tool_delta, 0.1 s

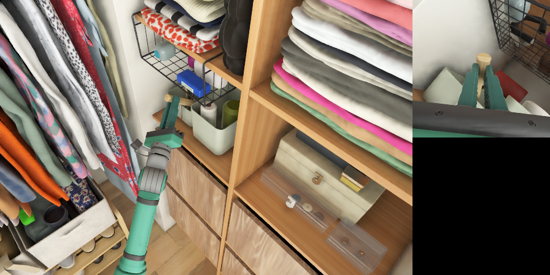R -98 665 733, 18 -31 93, 76 -56 -33, 11. Camera 797, 1 76 65, 100 -1 0

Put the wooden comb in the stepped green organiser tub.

R485498504500500500489
